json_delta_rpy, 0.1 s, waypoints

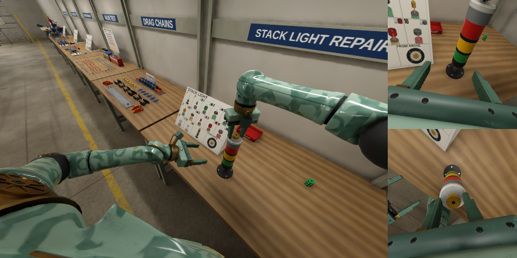R 509 23 292, 0 -1 -100, 53 -85 1, 41. L 440 149 183, 62 -66 -43, -73 -69 0, 84. Base. Camera 100 33 669, 67 29 -68, 40 -92 0

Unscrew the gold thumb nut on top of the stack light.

{"right": {"position": {"x": 0.3, "y": -0.1, "z": 1.1}, "rotation": {"roll": 0.1, "pitch": -0.3, "yaw": -52.4}}, "left": {"position": {"x": 0.3, "y": 0.7, "z": -0.3}, "rotation": {"roll": 0.1, "pitch": -0.7, "yaw": -0.2}}, "base": {"forward": 0.3, "left": 0.2, "turn_left": 0.0}}
